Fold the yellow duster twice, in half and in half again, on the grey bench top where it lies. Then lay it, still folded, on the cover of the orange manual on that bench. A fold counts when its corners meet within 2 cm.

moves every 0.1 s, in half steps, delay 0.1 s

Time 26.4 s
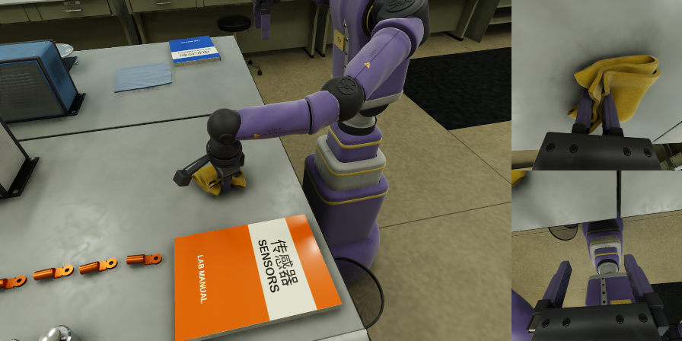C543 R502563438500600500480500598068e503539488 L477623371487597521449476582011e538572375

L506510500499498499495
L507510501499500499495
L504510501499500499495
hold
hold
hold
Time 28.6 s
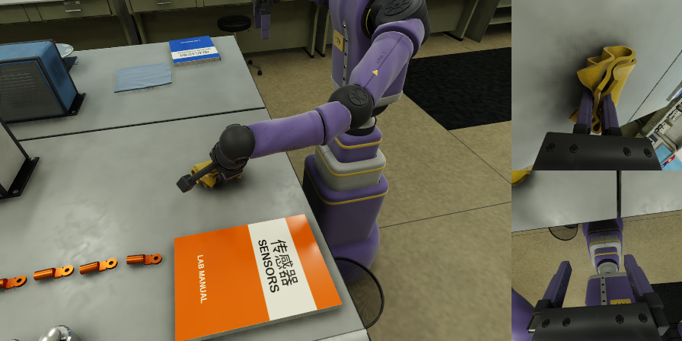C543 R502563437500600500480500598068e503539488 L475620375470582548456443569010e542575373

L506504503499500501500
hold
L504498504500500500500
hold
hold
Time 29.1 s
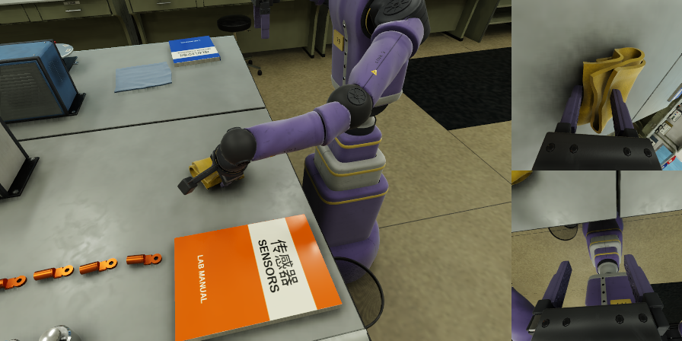C543 R502563438500600500480500598068e503539488 L475621375469582548456443569036e542576373

hold
hold
L515494487
L521484475497500497516
L518478481491500495500
L513480493483500489500
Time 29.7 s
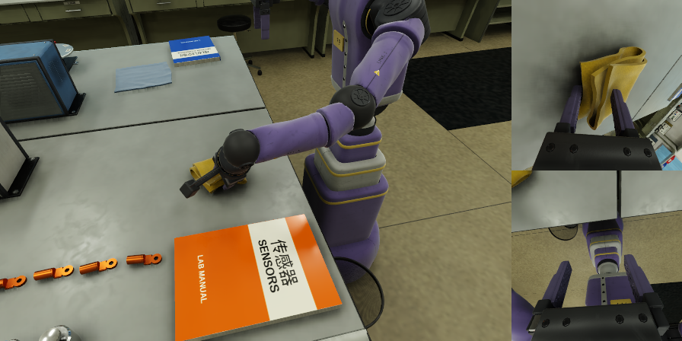C543 R502563437500600500480500598068e503539488 L477620372470582548456443570038e544575372

L510476496477500486500
R502500504 L510472496476500485500
L510472496474500484500
L508474494476500485500
L507478496480500489500
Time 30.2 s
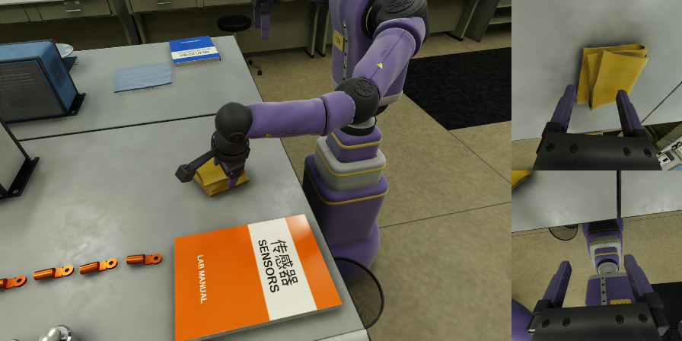C543 R502563437500600500480500598068e503539488 L479613369481594530450465579052e543570370

L507482498486500492500
L507490501491500495500
hold
hold
hold
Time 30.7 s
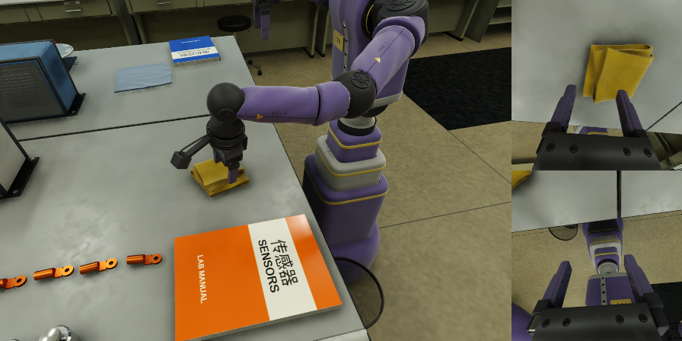C543 R502563437500600500480500598068e503539488 L480610368488598519448478582052e541567371

hold
L503498506
hold
L504498504
hold
L504498504
hold
L502502507497500497492
L499510513488500492500
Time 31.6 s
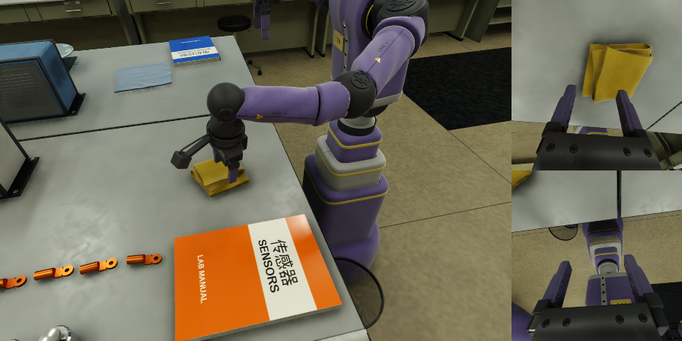C543 R502563437500600500480500598068e503539488 L480610368488598519448478582052e541568371

L495516517480500489500
L493520519477500486500
L496522518481500488500
L499524513487500493500
L502526507491500497500
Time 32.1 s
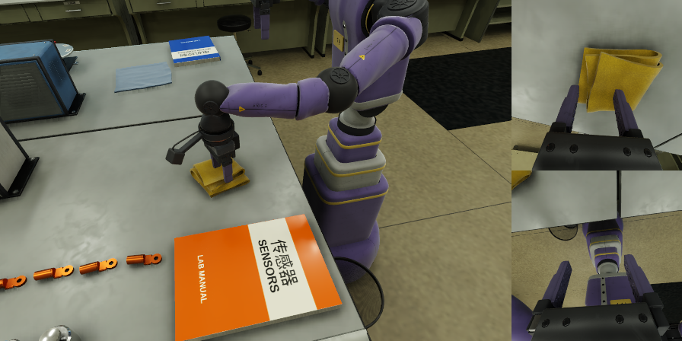C543 R501563437500600500480500598068e503539488 L477616372499600503447497584044e535568376

L503530506
L504526504
L504514504
L504504504
hold
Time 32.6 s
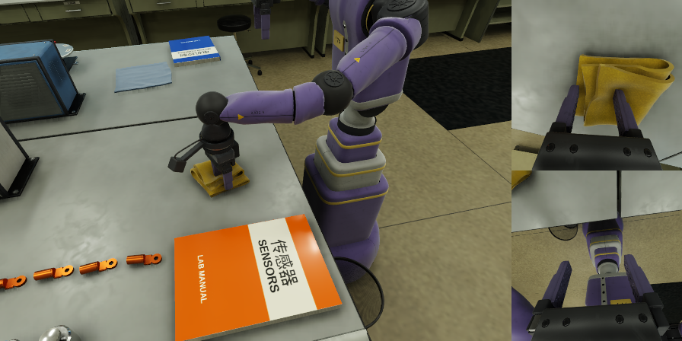C543 R502563437500600500480500598068e503539488 L477622372500600500446500584044e534571379

hold
L504502504500500500490
L506502503500500500490
L506502503500500500490
hold
R503498503 L504502504499500499500
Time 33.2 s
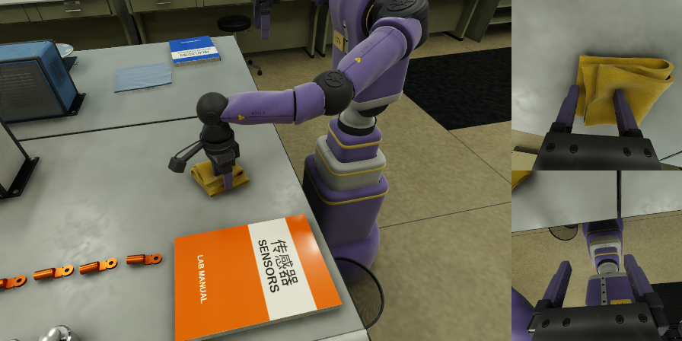C543 R502563437500600500480500598068e503539488 L477622372499600501446499584044e534571378

L504502504499500499490
L506502503499500499490
L507502501499500499490
L507502501500500500490
L506502503500500500490
